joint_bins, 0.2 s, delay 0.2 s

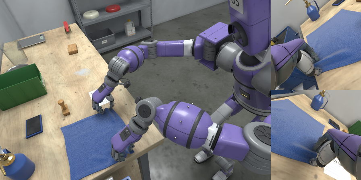R joints 113 51 -65 91 58 -76 41, 649 -257 170, 2 1 -100, 100 -5 2, 27, tips 15 22 124, 21 64 126, 4 64 125, -12 65 122. L joints 132 13 -94 76 64 -72 65, 659 -28 170, 2 0 -100, -100 6 -2, 23, tips 15 -25 125, 21 -63 126, 4 -64 125, -12 -64 122. Torso joints 299. Camera 715 290 767, -28 -67 -69, -88 47 -10

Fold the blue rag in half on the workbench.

128 127 128 125 128 128 127 30 128 130 128 128 125 128 128 125 128 128 125 128 127 127 128 124 128 129 125 19 128 126 128 128 129 128 128 129 128 128 131 128 128
